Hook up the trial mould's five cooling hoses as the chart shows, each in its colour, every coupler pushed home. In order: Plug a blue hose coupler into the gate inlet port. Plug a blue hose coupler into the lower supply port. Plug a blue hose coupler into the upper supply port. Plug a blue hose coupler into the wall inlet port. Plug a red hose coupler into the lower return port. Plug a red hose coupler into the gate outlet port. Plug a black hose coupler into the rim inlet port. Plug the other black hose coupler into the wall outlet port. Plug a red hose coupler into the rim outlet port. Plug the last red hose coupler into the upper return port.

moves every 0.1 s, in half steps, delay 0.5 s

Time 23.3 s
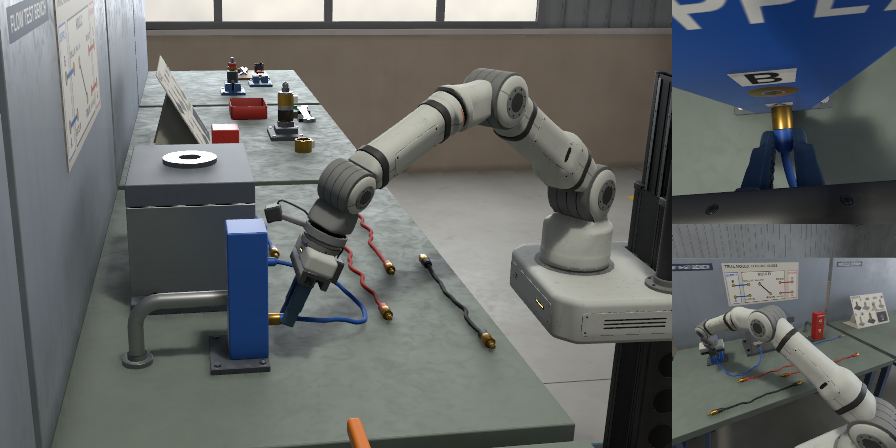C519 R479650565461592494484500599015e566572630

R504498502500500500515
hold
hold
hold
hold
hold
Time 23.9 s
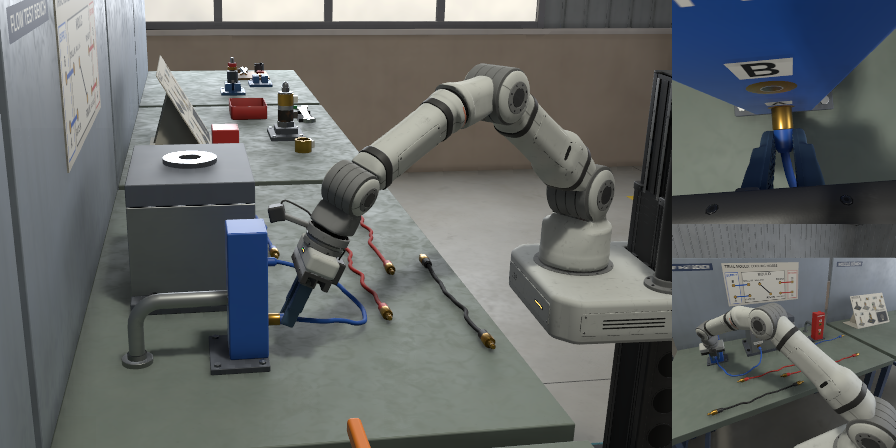C519 R479650565459591493484500599015e568570631

R508490502
R518474504
R524468522500494500532
R521476552502482500500
R512484578500472500500
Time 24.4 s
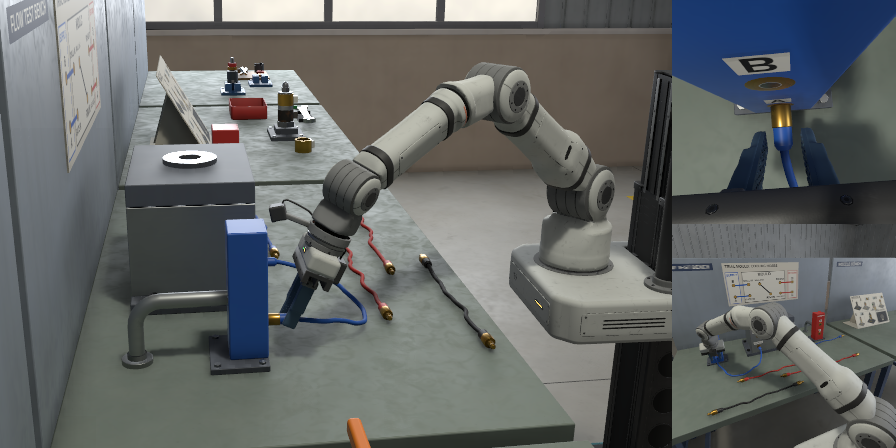C519 R479650565459591493484500599030e568569631

R508490592500466500500
R508492596500464500500
R508494596500464500500
R508494596500464500500
R508494598502464500500
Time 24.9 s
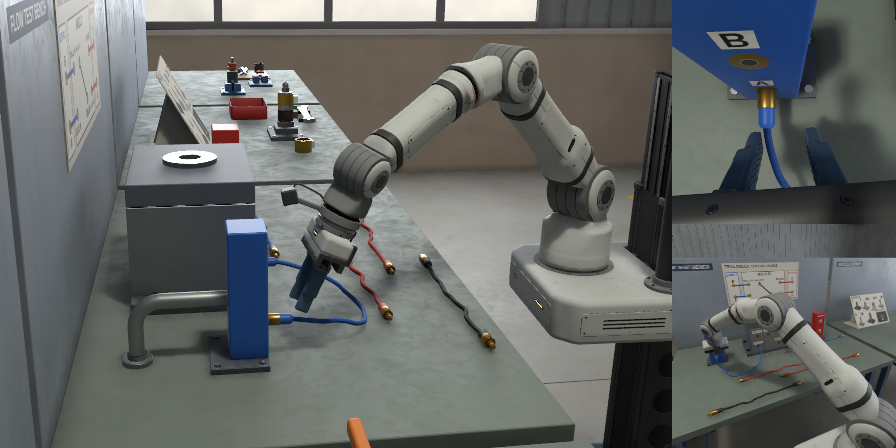C519 R484644573459591490475500597044e572561636

R508494598502464500500
R506494596502464500500
R504496596500462500500
R500498596500462500500
R494500594502462500500
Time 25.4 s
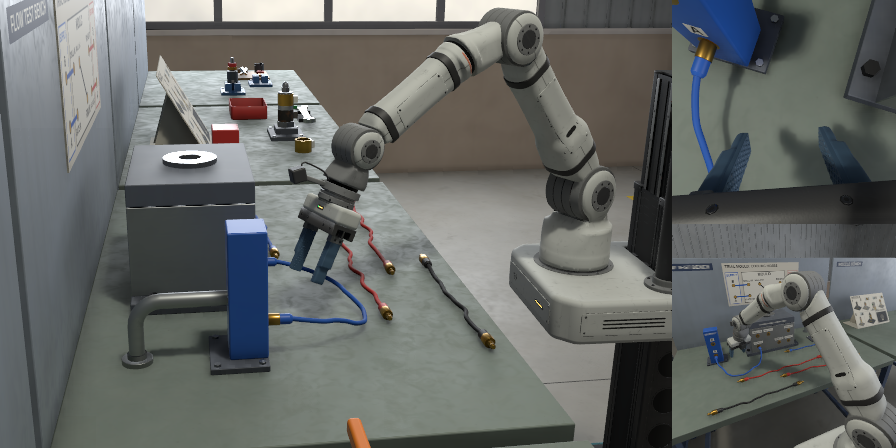C519 R486642598465590476445500584062e577547655

R486502592502464500500
R480506590502464500500
R474508591500462500500
R472508589500462500500
R470510591502464500500
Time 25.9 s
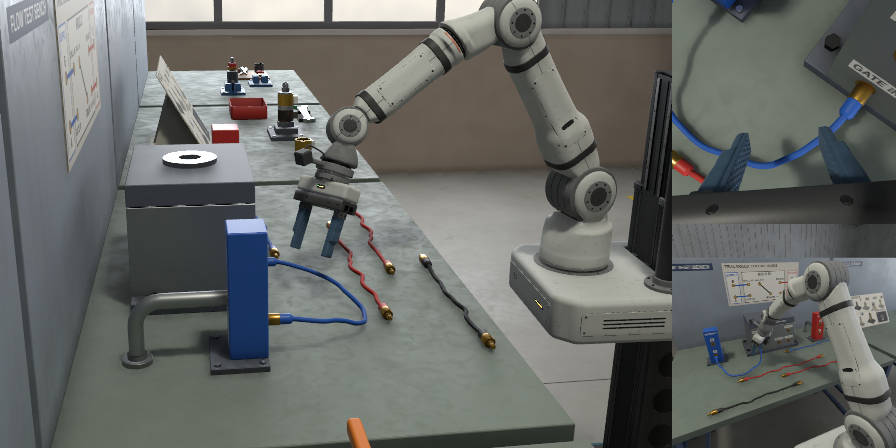C519 R487641624474590466421500561062e579542670

R470510591502464500500
R472508591500464500500
R472508591500464500500
R472510589500464500500
R474510579500470500500
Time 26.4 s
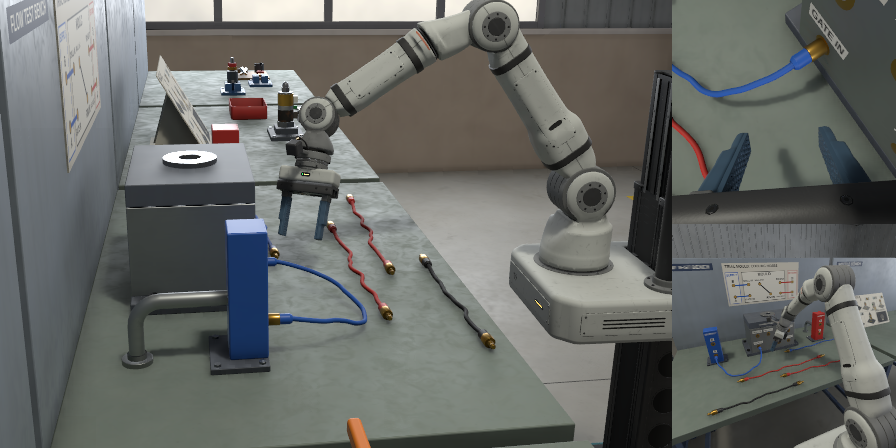C519 R481643648487590459405500530062e571544680

R479506560500478500500
R491502538502486502500
R496502516
R500500502500498500500
hold
